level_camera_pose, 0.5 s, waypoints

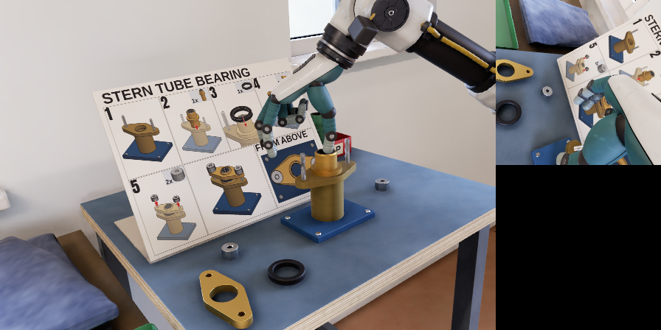R 60 210 636, 0 100 0, -99 0 15, 69, tips 15 5 124, 23 88 126, 6 89 125, -10 40 66, -21 39 60. Base. Camera 383, -3 34 94, 100 9 0
R515553409500600500401500515069t500500500i500500500m500500500r500500500l500500500 B500500500

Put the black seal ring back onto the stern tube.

R508560395500600500404500472069t500499500i500501500
